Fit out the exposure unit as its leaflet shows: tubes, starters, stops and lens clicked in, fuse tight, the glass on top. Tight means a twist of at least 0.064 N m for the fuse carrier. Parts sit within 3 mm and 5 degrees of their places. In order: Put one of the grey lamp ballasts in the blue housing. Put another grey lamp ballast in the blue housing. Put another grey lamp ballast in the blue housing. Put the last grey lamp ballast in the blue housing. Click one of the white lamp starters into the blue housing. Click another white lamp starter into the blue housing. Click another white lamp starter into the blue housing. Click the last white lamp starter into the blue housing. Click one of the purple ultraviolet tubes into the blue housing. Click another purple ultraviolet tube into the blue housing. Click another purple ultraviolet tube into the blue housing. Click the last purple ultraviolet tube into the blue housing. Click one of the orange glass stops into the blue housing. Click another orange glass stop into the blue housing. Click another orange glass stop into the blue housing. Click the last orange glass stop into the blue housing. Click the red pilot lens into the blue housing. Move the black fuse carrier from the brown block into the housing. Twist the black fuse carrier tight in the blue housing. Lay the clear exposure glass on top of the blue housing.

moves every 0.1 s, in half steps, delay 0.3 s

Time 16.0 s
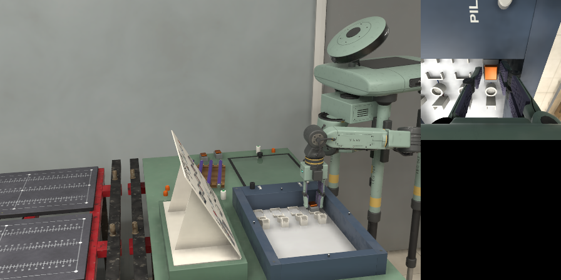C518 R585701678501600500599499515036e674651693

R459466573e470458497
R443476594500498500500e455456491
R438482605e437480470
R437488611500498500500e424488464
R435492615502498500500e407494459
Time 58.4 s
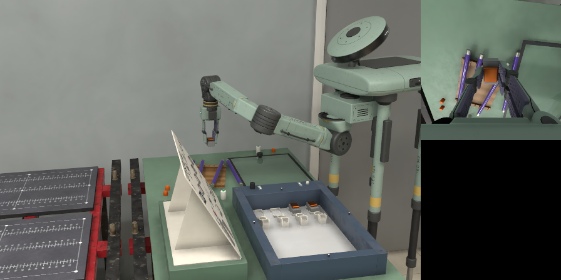C518 R497681795496600501597503524030e548640726

R569496392500502502500
R565498391500502502500
R565496387502502502500
R561496387502504502500e612522432
R561498385500504502500e623514441
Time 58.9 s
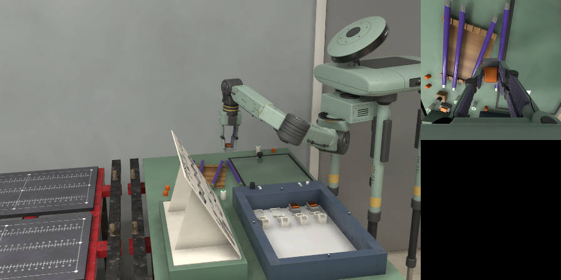C518 R518679764492600502597507523030e575642693

R557500386500502502500e628502457
R554502382500502504500e633506466
R550502382500502504500e622518475
R548502380502502504500e619514488
R548504378502502502500e612512497
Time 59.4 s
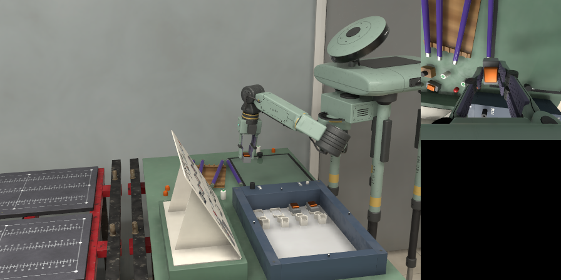C518 R533679733489599504597510520030e608647679

R546506377500502502500e609504505
R542508379500502504500e589512507
R542512377e577518508
R538518381500502502500e566506513
R533526390498502502500e551510511
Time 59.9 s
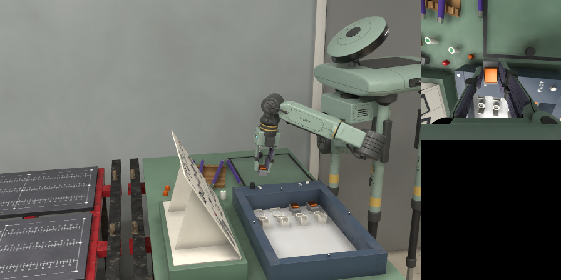C518 R544680705486599506597513518030e632650677

R527532407e532526503
R516544438500500502500e520534498
R506554465
R501552486
R500544496498500500500
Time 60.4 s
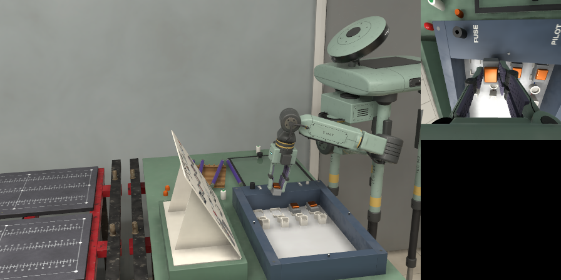C518 R553687676484598507597515517030e648655679

R498528500
R500516502
R500506500
hold
hold
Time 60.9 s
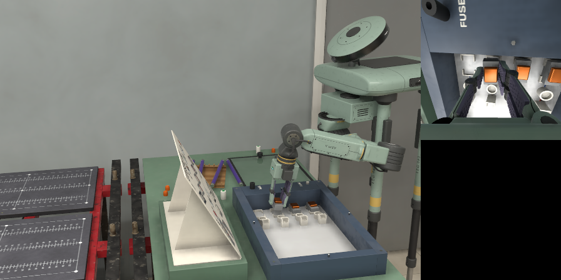C518 R553698674483598506597515517030e650662679

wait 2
R498506502
R498514502
R498514500
R502510498
R508504495
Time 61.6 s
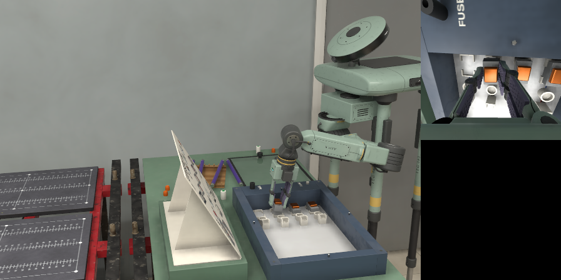C518 R553699674483598506597515517030e650662679

R511502493500500498500
R506500495497500492500
R498502498492500485500
R496504498490500477500
R496506498490500477500
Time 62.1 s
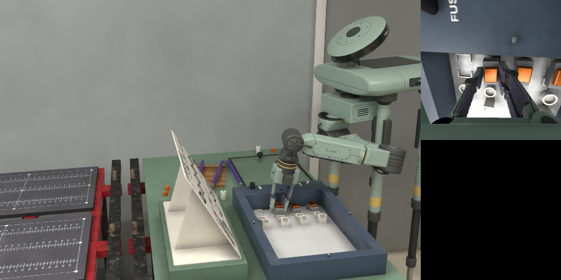C518 R554702673484598507597515517030e651664679

R496508498492498485500
R498510500495500494500
R498506500
hold
R498500500
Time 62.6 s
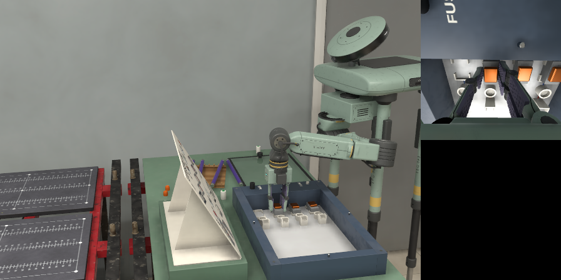C518 R553704673499600500599501516030e643657677

hold
hold
R500500500500500500514
R500500500500500500506
hold
hold
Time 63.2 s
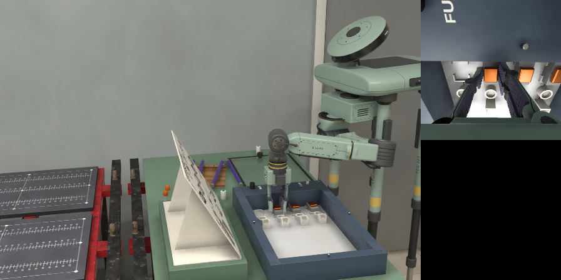C518 R553704674500600500599500516030e642657677

R500486500
R500460498
R494434503500496500500
R485420510500490500500
R464420526500482500500
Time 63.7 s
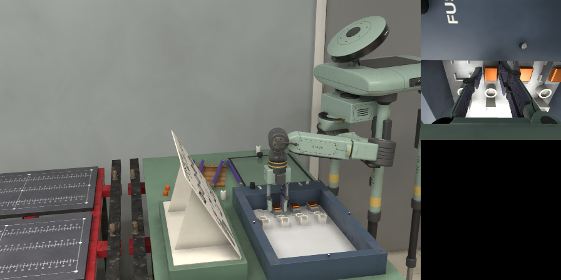C518 R553701673500600500599500516036e642655678

R440430544500474500500
R415446557500466500500
R399464559500460500500
R389478556500454500509
R380488548500450500500
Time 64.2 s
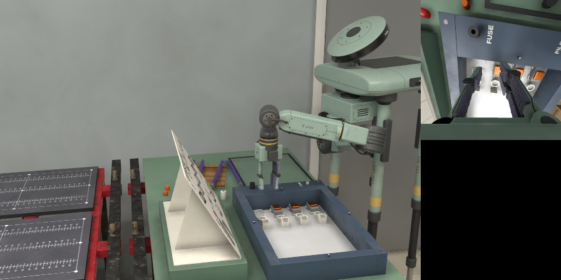C518 R543683680500600500595500531036e633645679

R378496541500450500500
R373498533500448502500
R372504525500448502500
R371510515498448502500
R372522505498452502500
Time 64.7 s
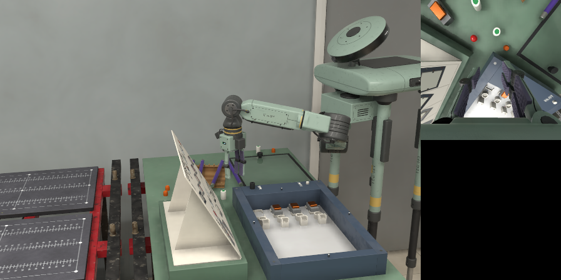C518 R513678693501600500573499568045e603636684

R377532497498458504500
R393546491498464504500
R418560486498472502500
R450560487498482502500
R477554490498490502500
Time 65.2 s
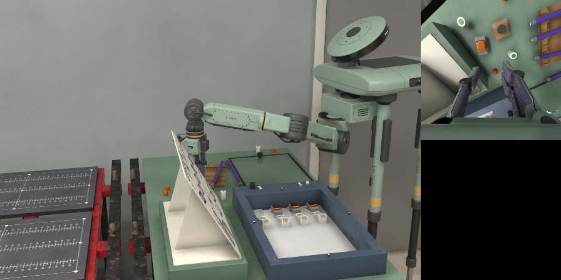C518 R479683696501600501537499593045e570639698

R493542493
R500530496
R500518498
hold
hold
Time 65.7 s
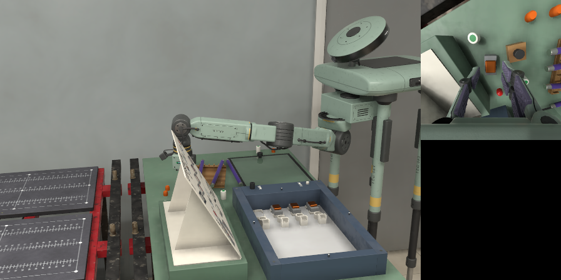C518 R470697694500600501526499597045e559648704

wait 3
R502512500500498500500
R502526500
R502534500
R500532500
R500524500
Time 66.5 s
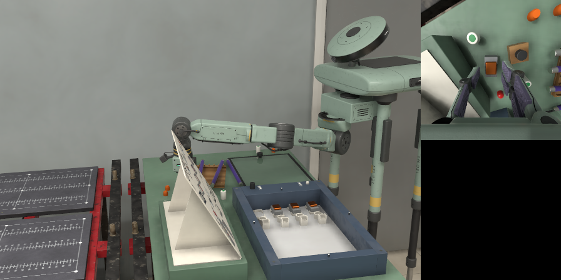C518 R470698694500600500526500597045e560649704

R500514500500500500460
R502506498500500500460
R500504498500500500460
R500502500500500500462
R500500500
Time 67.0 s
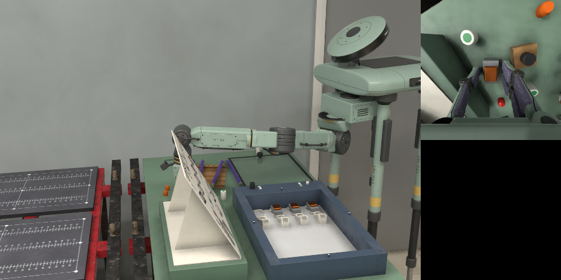C518 R470705694500600500525500597043e560652702

R500492500
R500480500
R500460500
R500446500
R500448500
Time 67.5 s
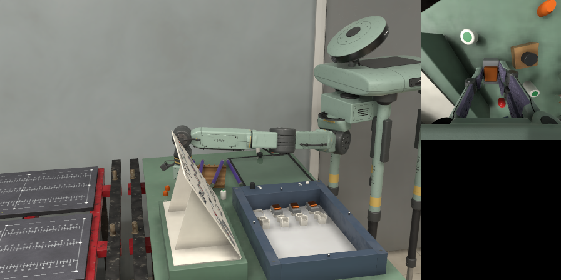C518 R470705694500600500525500597030e560651702

R498458500
R498478502
R500492500
hold
hold
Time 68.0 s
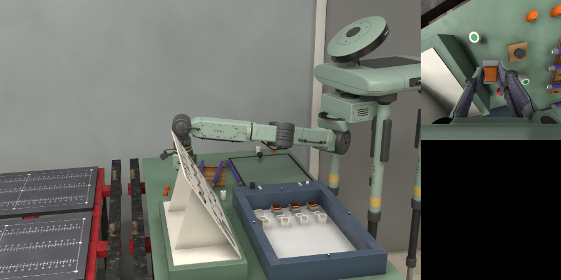C518 R470693694500600501525500597030e559647705

hold
R508476501498506500500
R522452504498512502500
R551438507498522504500
R579444508496532504500
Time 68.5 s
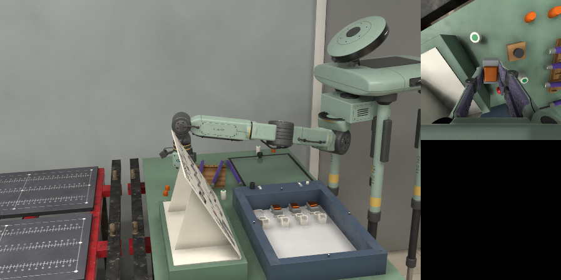C518 R470693694500600500526500597030e559646705

R603456502496544504500
R616468496498552504500
R621480484500554504500e624508435
R618488474499556506500e623526441
R615498460501558506500
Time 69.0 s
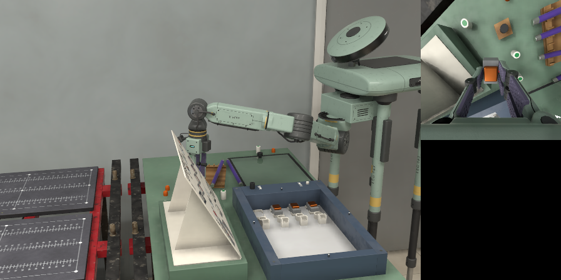C518 R486681695495600497548505588030e577637694

R613502450501560506500
R607510441503556506500e620530474
R600520433503552506500e611538481
R584530433503544506500e587546485
R566542439500534504500
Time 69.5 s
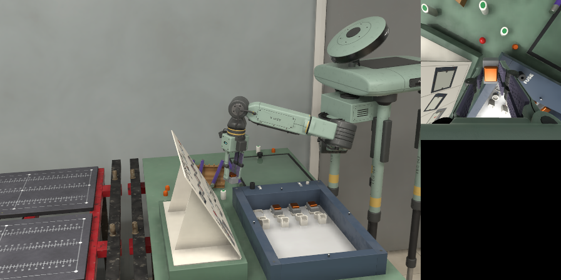C518 R516678687488599500584511553030e611642680

R540554460500522502500
R520560480500514502500
R505554493
R504544498500502500500
R500528500
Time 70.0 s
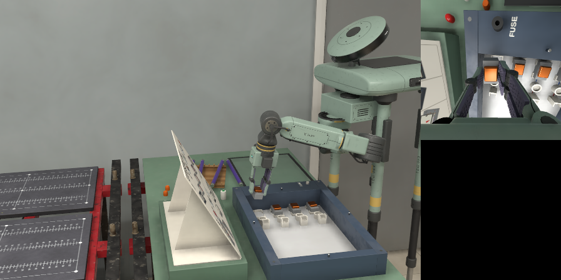C518 R536688672484598506597515520030e633654676

R500518500
R500508500
hold
hold
hold
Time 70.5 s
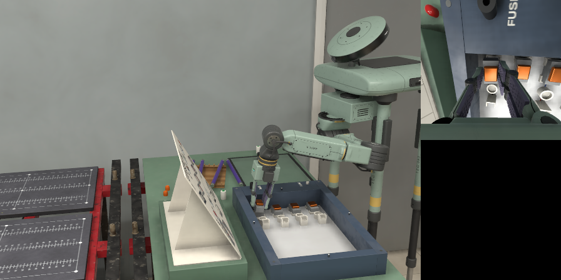C518 R537698671483598507597515517030e635660675

hold
R500508502
R500514502
R500514502
R502508500
R508504495
R509502493500500498500
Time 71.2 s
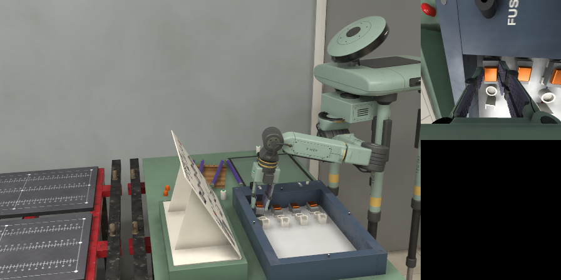C518 R537700671483598507597515517030e635661675

R506500495497500492500
R500502500492500483500
R498504500490500477500
R496506500489500475500
R498508500
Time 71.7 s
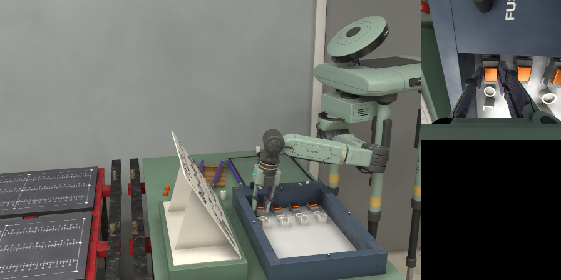C518 R538702670485599506598514517030e635661675

R498510500497500494500
R500506500
R500502502
hold
R500500500
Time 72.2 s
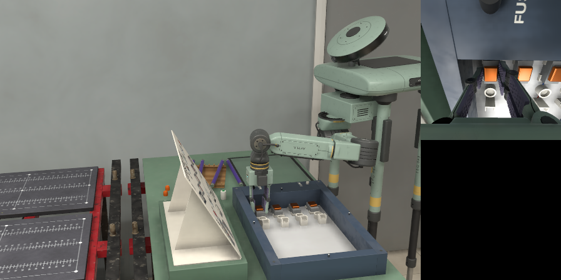C518 R537704671500600500599500516030e626656675

hold
hold
R500500500500500500515
R500500500500500500506
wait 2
R498486502
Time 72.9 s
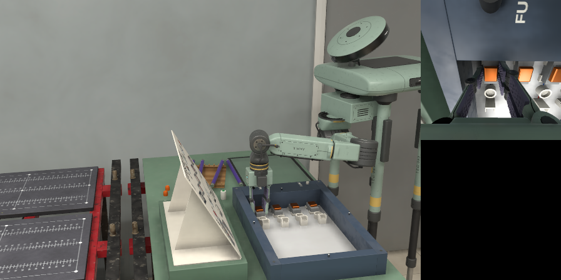C518 R537704671500600500599500516034e626656675

R498458502500502500500
R493428509500504500500
R484406522500508500500
R466406544500512500500
R447422568500514500500
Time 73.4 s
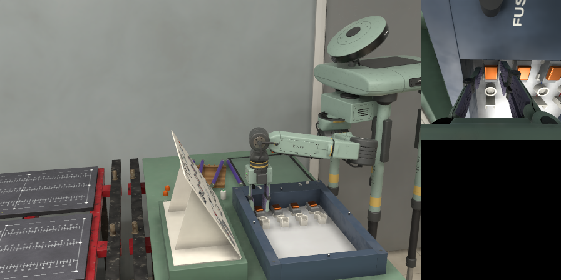C518 R536700671500600500599500515036e626654676

R433452587500514500500
R426478598500516500500
R420498603500518500500
R422518599500516500500
R432540583502514500500
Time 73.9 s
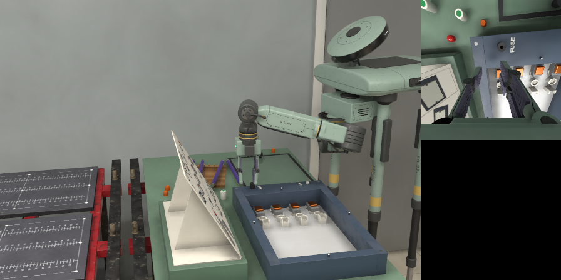C518 R526680685500600500600500505036e613643679

R452562559502510500500
R473568535500506502500
R488560517500504502500
R496544504
R500530500
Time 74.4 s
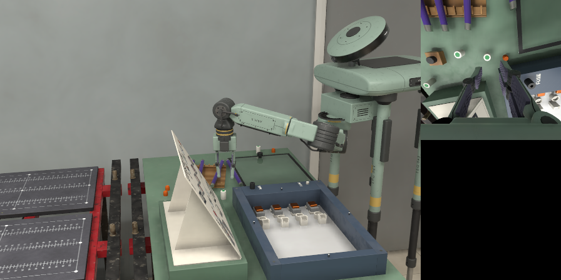C518 R508686708501600500600499491036e592644684

R500516500
R500506500
hold
hold
hold
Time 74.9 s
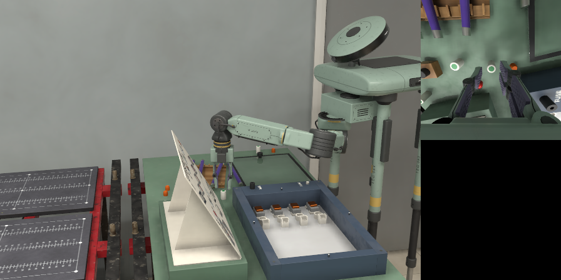C518 R506697710500600500599500490036e591649683

hold
R500512498
R502526498
R502534498
R502532500
R500524500
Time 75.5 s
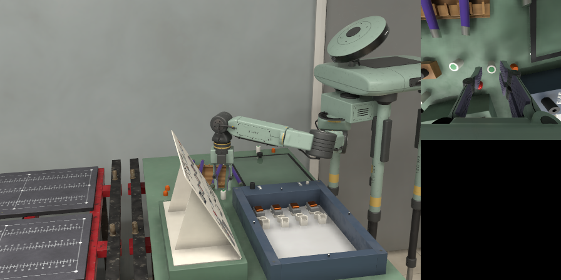C518 R506700710500600500599500490036e591651682

R500514500500502500464
R500508500
R500506500500500500500
hold
R500498500
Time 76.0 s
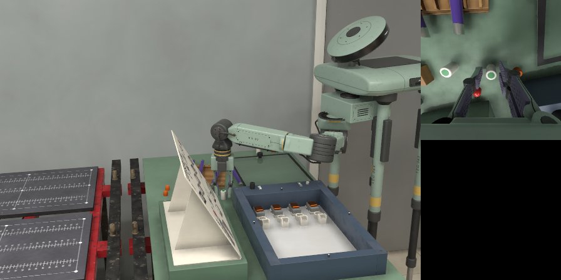C518 R507705710500600500599500489032e592653681

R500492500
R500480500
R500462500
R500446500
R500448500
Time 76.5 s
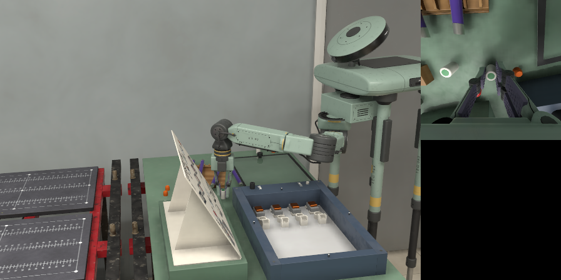C518 R507705710500600500599500489019e592653681

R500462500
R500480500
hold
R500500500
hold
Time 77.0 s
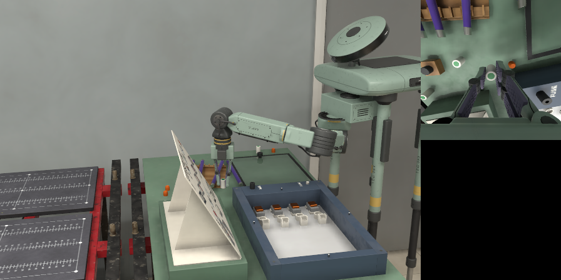C518 R507693710500600500599500489020e592648683

hold
R510476499500498500500
R526450497
R559436492500496496500
R591442485499492494500
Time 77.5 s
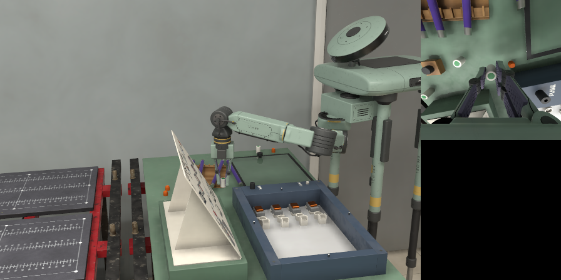C518 R507691710500600500599500490019e592647683

R612456474499490492500
R623470465501490492500
R626482457501490490500
R627490447501488488500
R620496439501488488500e611494509
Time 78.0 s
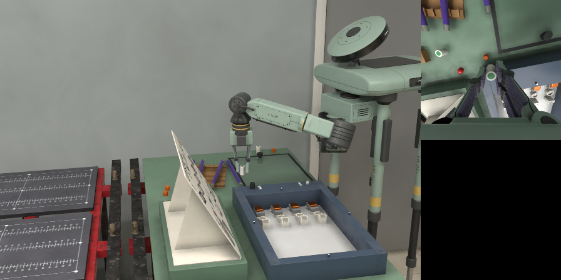C518 R527679706503600499600497495019e607641681

R617504430501488490500e617480524
R611508424501488490500e605492523
R604514419501490490500e589504521
R597524410501490490500e581494528
R591534408501490492500e569498527
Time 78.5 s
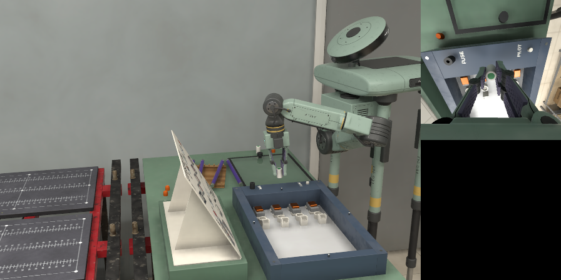C518 R562677688512599501599488507019e642639683

R572548420499492494500
R550560439500494496500
R528560463500496496500
R510552483
R500536496e502504500
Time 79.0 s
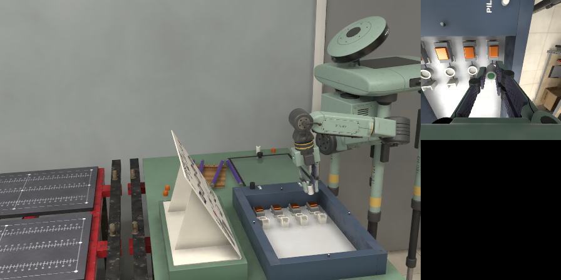C518 R582686669517598503598482513019e657641687

R500522500e502492504
R502508500e502492504
R500502500
hold
hold
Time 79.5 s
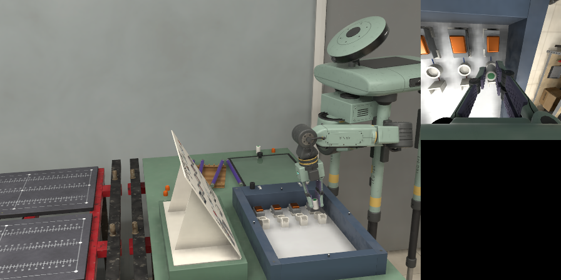C518 R585696665519598503597481515019e660645687

hold
R508504495
R515510490
R513516493
R506518497
R500516500
R498510500
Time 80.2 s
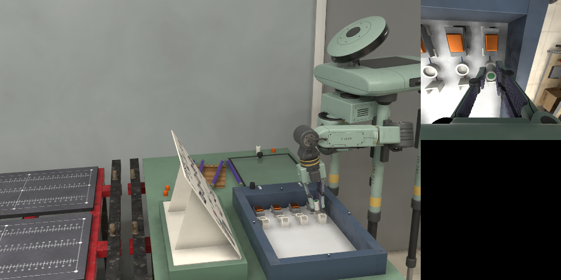C518 R586697664518598503597481515019e661645688

R494506499
R494504497498500502500
R496502498497500508500
R500500502496500519500
R502500502497500526500
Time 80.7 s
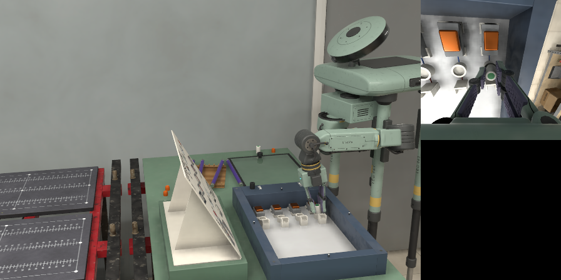C518 R586701664519598503597481515019e662647687

R504500500497500528500
R502504500498500518500
R502508500
R500510500500500502500
R500508500
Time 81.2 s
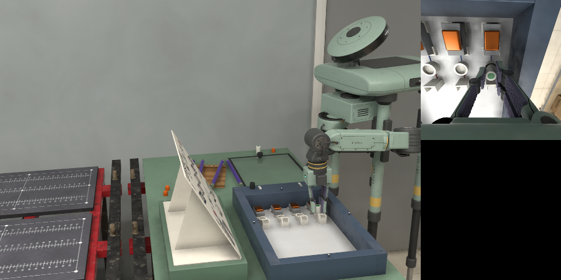C518 R587701664501600500599499515019e672653692

R498508500
hold
R498506500
R498504500
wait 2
R498504500500500500517
hold
